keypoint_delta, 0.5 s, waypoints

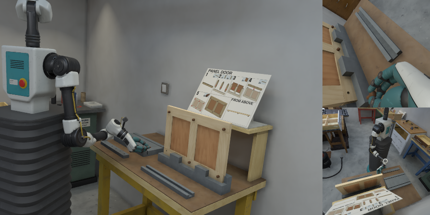R -47 520 1494, 89 27 38, 16 58 -80, 0, tips 15 40 124, 25 59 126, 6 50 124, -10 43 56, -22 41 51. Base. Camera 607, 1 19 98, 100 -8 0

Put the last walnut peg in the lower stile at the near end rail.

R569527447470482551486467550t501511496i497488496m500500500r500499500l501499501 B500500500
